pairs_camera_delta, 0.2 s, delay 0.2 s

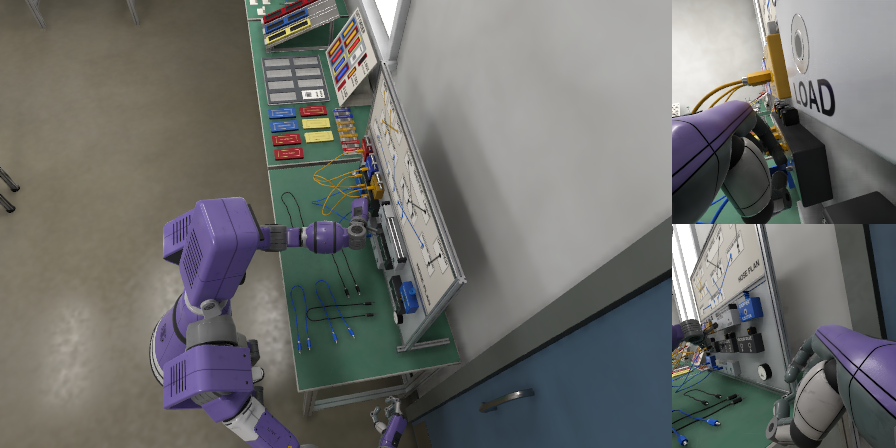R 144 562 1381, -30 -46 84, 75 -65 -8, 12, tips 18 28 106, 18 66 108, 6 43 74, -10 40 66. L 127 -64 1721, 30 -3 95, 16 99 -2, 0, tips 12 -35 106, 19 -55 109, 6 -45 63, -11 -43 56. Base. Camera 1576, 8 -52 -85

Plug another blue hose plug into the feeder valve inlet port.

R: position x=+1 y=+0 z=+1 rotation rx=+0.0 ry=-0.1 rz=+0.0 grip=+1 thumb thumb_x=+0 thumb_y=+0 thumb_z=+0 middle middle_x=+0 middle_y=+0 middle_z=-1 ring ring_x=+0 ring_y=+0 ring_z=-1 | L: position x=+5 y=-2 z=+1 rotation rx=-0.1 ry=+0.2 rz=+0.1 grip=+2 thumb thumb_x=+0 thumb_y=+2 thumb_z=+0 index index_x=+0 index_y=-1 index_z=+0 middle middle_x=+0 middle_y=+0 middle_z=+0 ring ring_x=+0 ring_y=+0 ring_z=+0 | base forward=+0 left=+0 turn_left=+0.0
